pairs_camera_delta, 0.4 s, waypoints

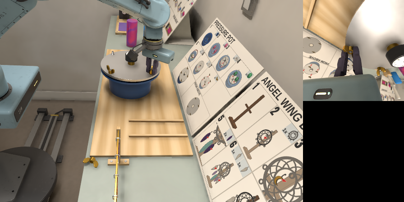R -5 -113 831, -8 79 61, -87 -36 34, 13. Base. Camera 549, 8 -79 -60

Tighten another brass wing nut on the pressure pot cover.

position x=+1 y=-1 z=+0 rotation rx=-1.7 ry=+13.9 rz=+10.5 grip=-13 | base forward=+0 left=+0 turn_left=+0.0
